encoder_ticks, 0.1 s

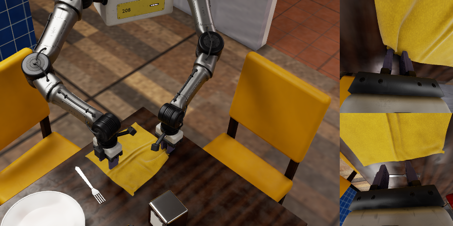R joints 66 45 -77 77 74 -81 -80, 595 -332 821, 1 0 -100, 93 38 1, 41. L joints 70 -6 -97 49 78 -73 -9, 575 -87 764, 0 -1 -100, -92 -40 1, 19. Torso joints 306. Base. Camera 1572 -628 2103, -62 33 -71, 42 90 6
2794,2555,1167,2925,2893,1126,1135,41,2845,1977,944,2603,2937,1215,1949,19,306,0,0,2048

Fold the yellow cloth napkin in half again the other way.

2794,2555,1167,2925,2893,1126,1135,41,2844,1971,946,2576,2938,1217,1928,29,306,0,0,2048
